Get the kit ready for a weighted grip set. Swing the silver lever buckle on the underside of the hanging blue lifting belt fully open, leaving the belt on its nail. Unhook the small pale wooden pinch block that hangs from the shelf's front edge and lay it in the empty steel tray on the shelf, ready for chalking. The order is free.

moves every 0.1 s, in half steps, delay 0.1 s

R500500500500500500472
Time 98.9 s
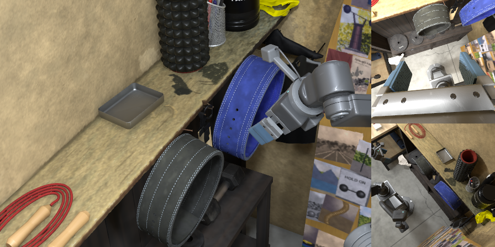C538 R531674470457576549563487577094

R500506506496506501500
R498516517492516502500
R497528530486528504500
R498536540481538505500
R497546550477548508500
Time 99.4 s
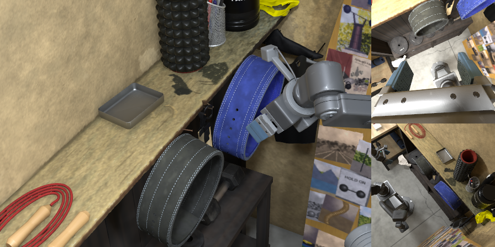C538 R530679475462579549574494567084

R494556557472556511500
R495560561469560514500
R494560566469560516500
R494560566470558520500
R494560566469558523500
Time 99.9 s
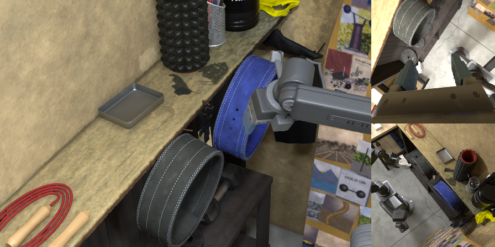C538 R529694491476588541596517520066

R494560566469558524500
R494560566469558524500
R494560566470558526500
R494560566472556528500
R494558566472556528500
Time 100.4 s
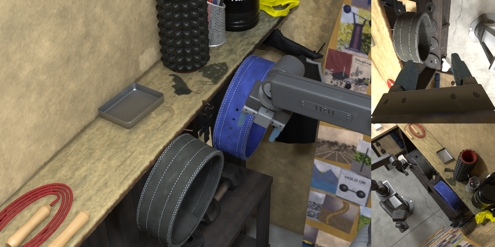C538 R527710509473592528585536462066

R494558566473556530500
R494556566473556532500
R494556564475556531500
R492554564475556531500
R492552564475556531500
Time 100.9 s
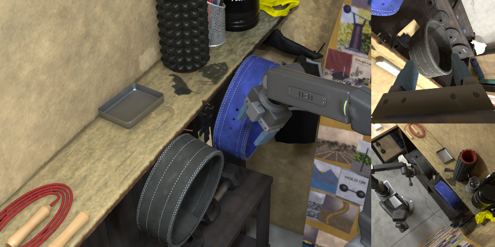C538 R526725526460589522541539418066

R491550562476556533500
R488550559477556533500
R483548556477554533500
R478546551476554533500
R476540543479548530500
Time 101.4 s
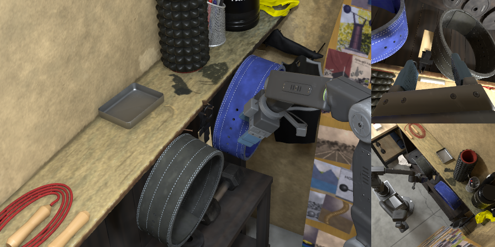C538 R522739542446580527483521404066

R474530534482540527500
R475520523485532522500
R479514514489522515500
R486508508494512510500
hold
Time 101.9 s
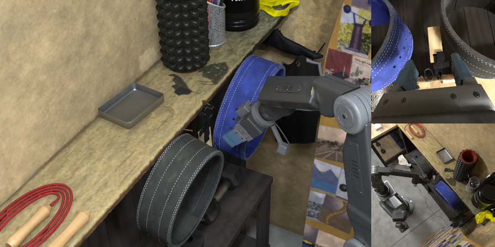C538 R516745549440572534452501412066

hold
R498502501500500500488
R483512506499504502500
R465522515499506504500
R456528520499506504500
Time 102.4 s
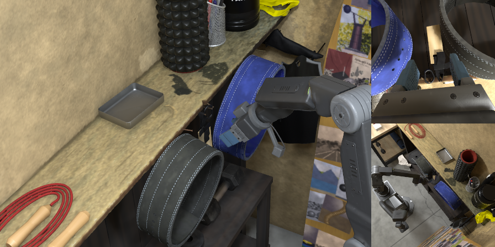C538 R513747551439571535450499414056

R456528520501504502500
R463524518501504502500
R469520516
R474518513
R476516512
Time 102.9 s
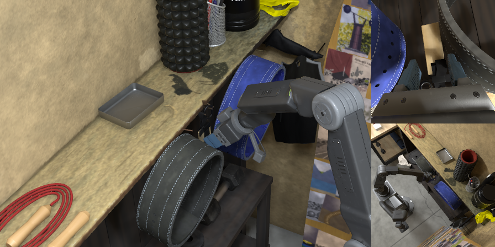C538 R503754556439570537447498415054

R478514510
R484510508
R491506504
hold
hold
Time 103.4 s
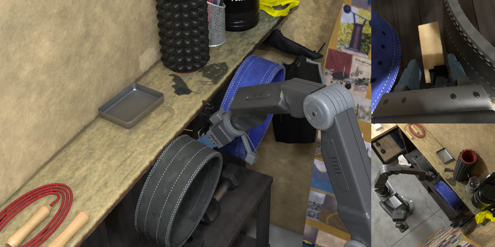C538 R499757557439570537447498415054

R500500500500500500460
R500500500500500500460
R500500500500500500460
hold
R500500500500500500460
R500500500500500500460
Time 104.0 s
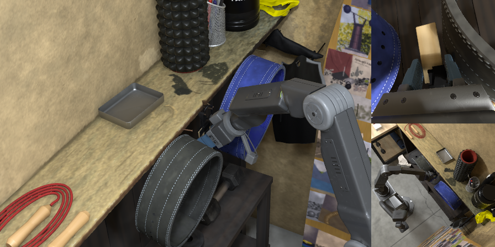C538 R499756557439570537447498415042

R500500500500500500490
R500500500500500500490
R500500500500500500490
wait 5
R500496500500502500500
R502492499500504500500
R509488496500506500500
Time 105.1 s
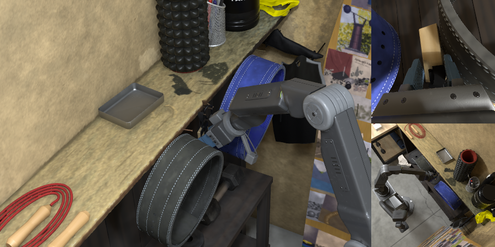C538 R499756557439570537447498415041

R516490490500508500500
R525492485
R532490481
R534478481
R534462481500498500500
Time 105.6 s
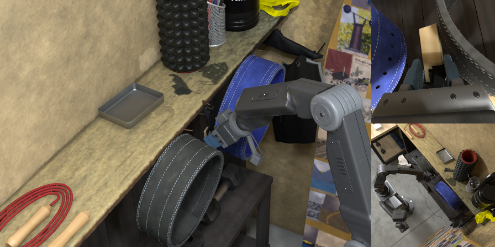C538 R504754554441570540443498418041

R533436483507488494500
R529416484515474486500
R528400487522464474500
R525394492530458463500
R514398496533454459500
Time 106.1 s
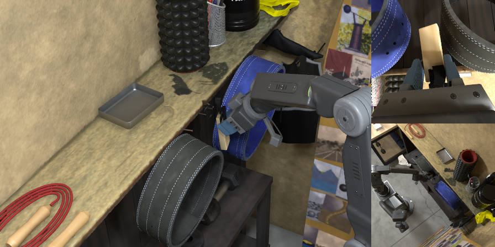C538 R512736550442573537458512410041

R499408502532454457500
R477420508532456455500
R455430512534456454500
R429446514532454455500
R409456515530454455500
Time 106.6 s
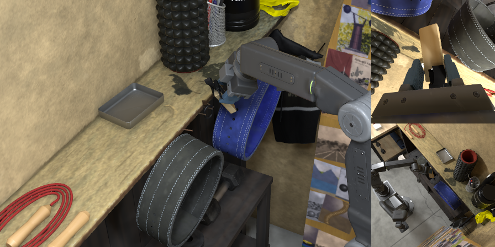C538 R510712551459582539509546412041

R391470518530456457500
R381480518533456460500
R375492518534458462500
R375502518532462465500
R381516518533466467500
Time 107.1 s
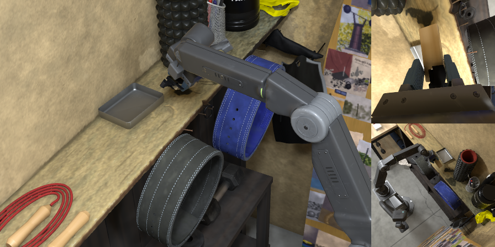C538 R481705555475583550561553442041

R391524520531470469500
R413532516526478473500
R438536514519484479500
R462534512512490484500
R478528510507494488500
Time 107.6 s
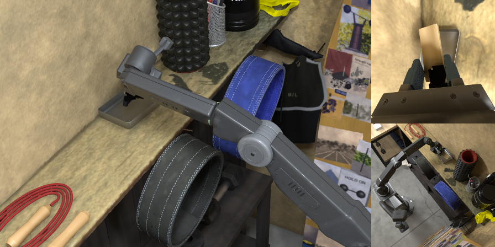C538 R455712559483575564586543472041

R489516507
hold
hold
hold
R499512498498500501500
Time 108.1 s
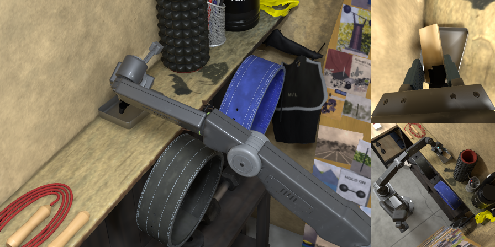C538 R452716561486574566589539475041

R498524499494498502500
R494530500495498503500
R494530502497498503500
R492526500
R494518502500500500515
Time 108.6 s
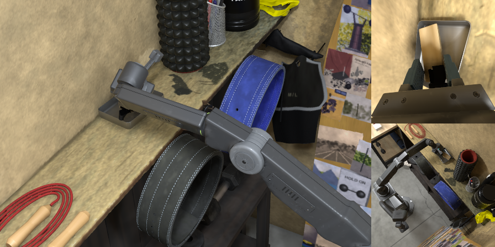C538 R451723561484576563588540475041

R496510501500500500510
hold
hold
hold
hold
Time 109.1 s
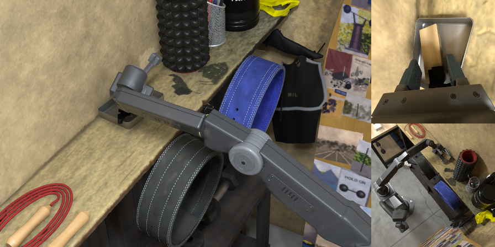C538 R450725561484576563588540475051

hold
hold
R507478494
R518458489
R529450484504506499500
R541458483505512497525
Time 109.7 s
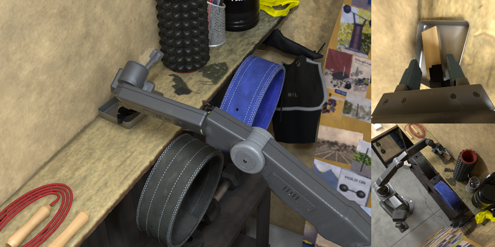C538 R452721560484576563588540475051

R559464479507518494500
R577470478509522494500
R589478477511522493500
R598488481512522491500
R608500485512524489500
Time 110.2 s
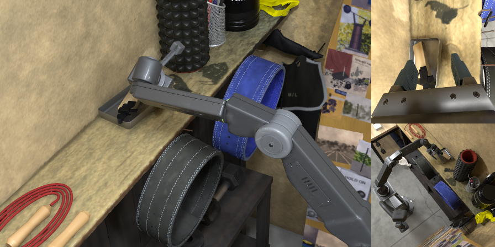C538 R469712554498571570585538464070

R612510487513524488500
R617522488513524486500
R622534491512522484500
R621544498512520482500
R617552499512516482500
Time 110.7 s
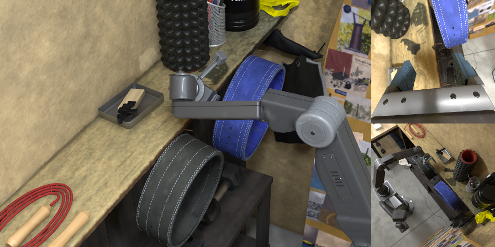C538 R500715551520561576580534451076

R612564502510514481500
R608572503507512480500
R600580503505510480500
R593586501503508479500
R583594501498504478500
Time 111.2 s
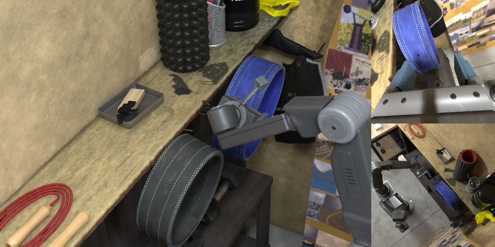C538 R529732552539549578579525444076

R573602504496502476500
R559610505494502477500
R548614508492500477500
R532618512492498477500
R517622516494496479500
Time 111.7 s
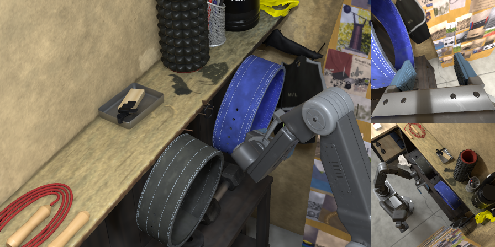C538 R547760553550542575581506442076

R501622520497492480500
R492620525499492482500
R481618532502490485500
R472614536507488486500
R462608543514486490500
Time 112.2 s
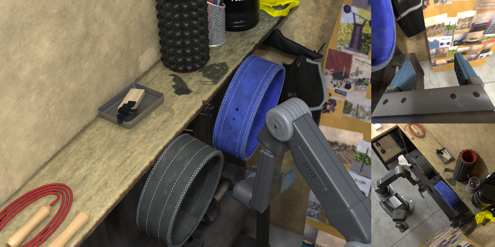C538 R547793559553534578584490447076

R453600551521484493500
R447586559530484496500
R442570564535484501500
R442548564540486504500
R447528559542488504500
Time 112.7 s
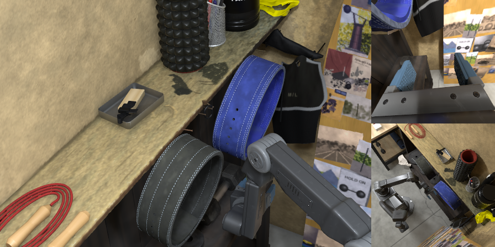C538 R535818573544512589590495457076

R455506551543490505500
R465492542541492506500
R477484533534494506500
R487484522526498504500
R492484517521500503500
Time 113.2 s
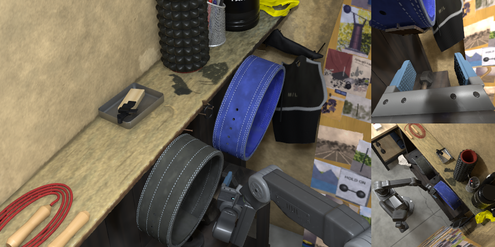C538 R525821586537481591593513465076

R493486512517500502500
R496490507511498501500
hold
R500500500
hold
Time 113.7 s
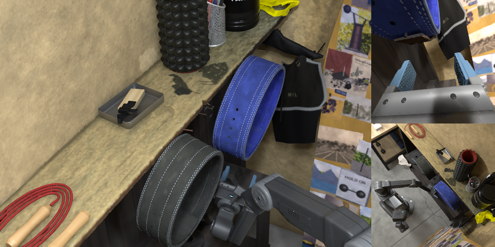C538 R524818588537470588593519468076

R498498501500502500500
R489490507498508499500
R481480515498514499500
R477470522497516497500
R480464526495516497496
R488464524498512499500
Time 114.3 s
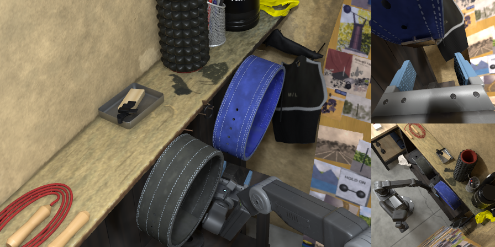C538 R520814591544471585590517460076

R497470519
R502478516500502500506
R504482515
R504490509
hold
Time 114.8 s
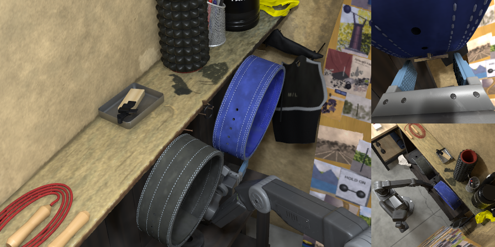C538 R519807596549472583587516454072

hold
R500500500500500500460
R500500500500500500460
R500500500500500500460
R500500500500500500460
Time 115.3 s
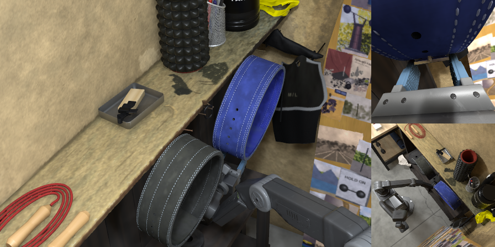C538 R520806597549472583587516454056

R502500499500500500490
R502500499500500500490
R500500500500502500490
R500500500
hold
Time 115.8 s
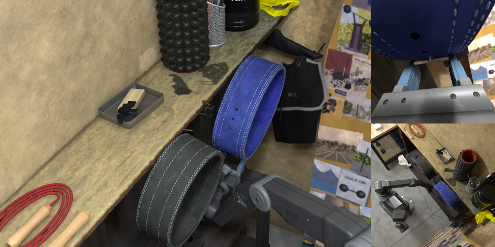C538 R520806597548471583587516454056

hold
hold
R499504498
R499508498502500499500
R497512497501500498500
R497516497501500498500
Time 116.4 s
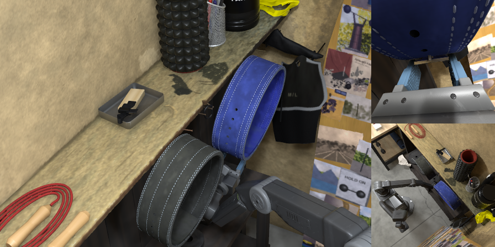C538 R519807597549470582587517454056

R495522495501500498500
R494526493501500498500
R492532494
R492538494
R492544494490498503500
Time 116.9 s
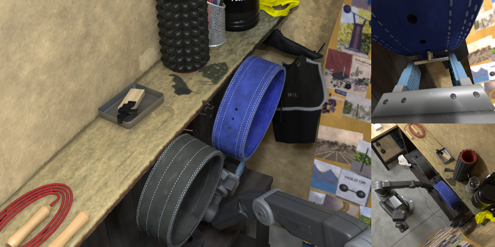C538 R519809597549466580587517454056

R491548496485498504500
R492554502477496508500
R493556506472496511500
R498554515471496514500
R501550520469494514500
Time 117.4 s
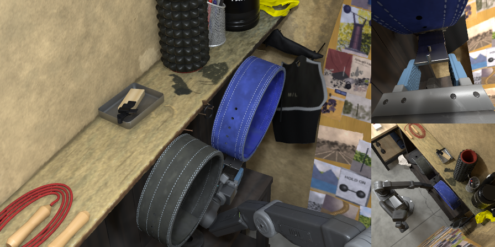C538 R517820597548482586587517454056

R504540524472494511500
R503528520478496510515
R501520512
hold
hold
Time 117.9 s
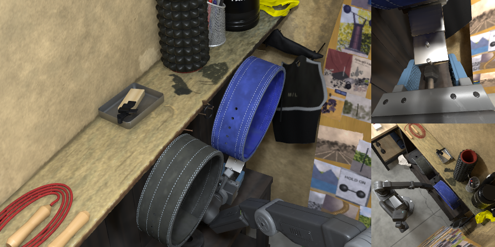C538 R518828602546500589587517454057

R498498501498500501500
hold
R498498501500500500522
R497498497
R496498491
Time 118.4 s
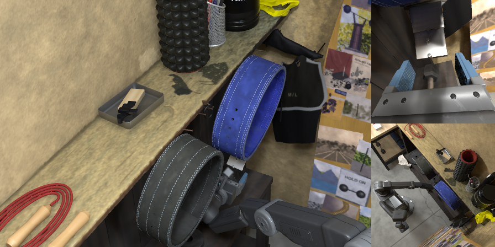C538 R518828602546501589587516454084

R492494486
R491494480
R495494474501498502500
R505498470499496504500
R511498472502492506500
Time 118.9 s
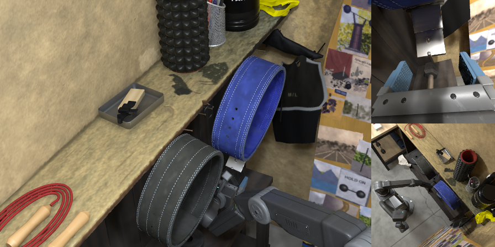C538 R516827596545502589588517455092

R517500477502490506500
R520500482502490506500
R519500487500492506500
R516500490500494506500
R513500493501496504500
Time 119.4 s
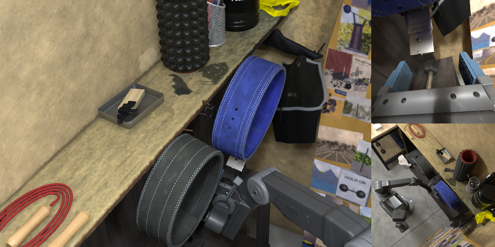C538 R521827591537504593590522463092

R507500496501498502500
hold
hold
hold
R509502518502496501500
R518504537505492505500
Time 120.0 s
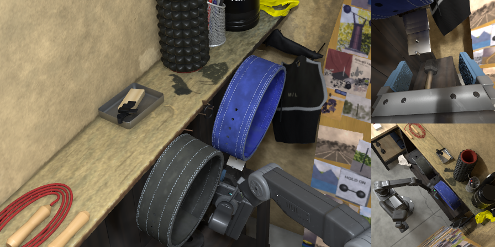C538 R522827590536504593590524464092

R527506547506492507500
R527506547503492505500
R526504551499490504500
R526506553495488505500
R528504553493488504500
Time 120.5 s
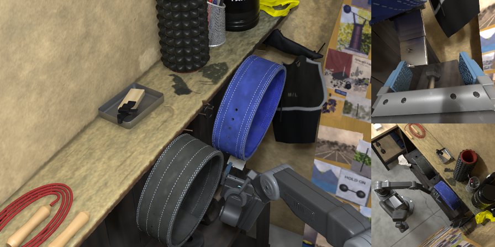C538 R528828602528502596592529472092

R528504553490488503500
R526502551490488501500
R526498551490488501500
R525496549490490501500
R525496547492492500500
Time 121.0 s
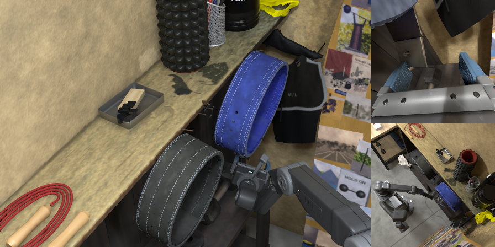C538 R535829616517511598594529480092

R523494542492492500500
R520494538492494500500
R519494534492496500500
R518494530494496500500
R514496523496496499500
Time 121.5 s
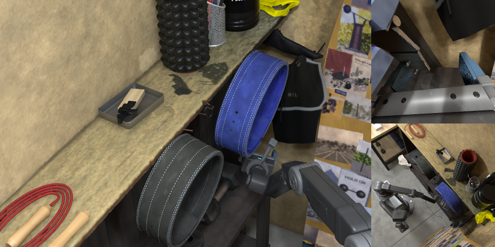C538 R541828627511519598595527484092

R508498514496498501500
hold
R502500501
hold
hold
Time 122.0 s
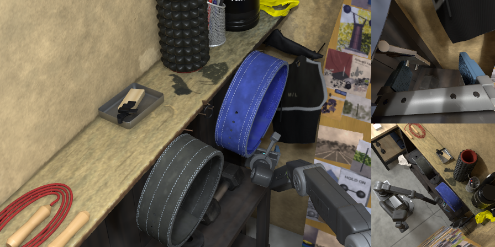C538 R543827630509521597595527486093

R501500504
R503498505
R504498507498498499500
R506498509
R506498509
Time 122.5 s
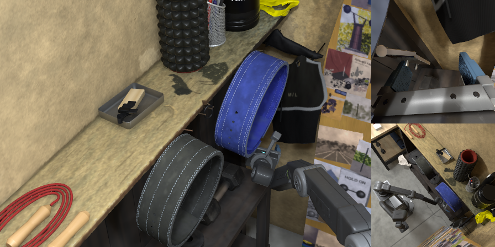C538 R543827631508522597595526486092

R506500509496500501500
R507500511
R507498511498498499500
R506498509498498499500
R506496509
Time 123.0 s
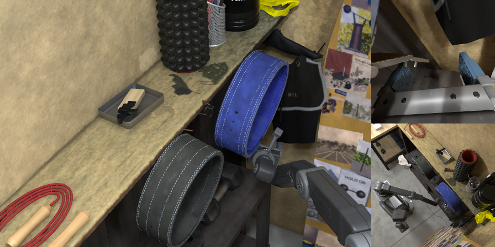C538 R545827634507524597596526487092

R507494511498500501500
R500498500
hold
R499496498
hold
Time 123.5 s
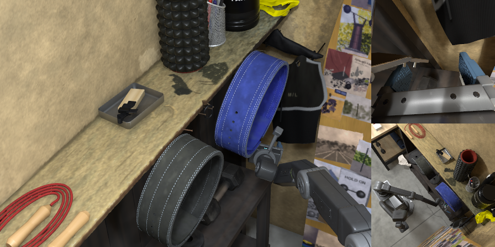C538 R545827634506525597596525488092

hold
hold
R497498495500502500500
R493500487
hold
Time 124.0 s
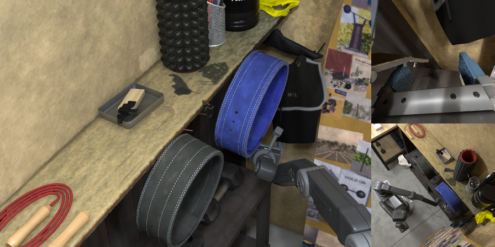C538 R545826633507525597596525487092

hold
hold
hold
R496502493502502501500
R492504484507504502500
